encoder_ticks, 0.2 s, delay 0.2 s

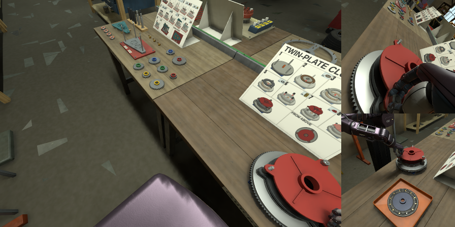R joints 107 80 -125 115 111 -43 -45, 395 -250 973, -1 0 -100, 42 91 0, 10, tips 12 28 104, 20 49 105, 5 53 105, -8 35 47, -18 35 43. Torso joints 717. Base. Head 50 55. Camera 97 52 1427, 37 44 -82, 77 -64 0
3260,2957,630,3361,3315,1563,1541,10,12,28,104,20,49,105,5,53,105,-8,35,47,-18,35,43,717,0,0,2048,2617,2673

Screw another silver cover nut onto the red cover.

3254,3013,627,3535,2741,1577,2389,0,14,38,100,19,45,104,5,46,102,-9,35,47,-18,35,43,717,0,0,2048,2616,2673
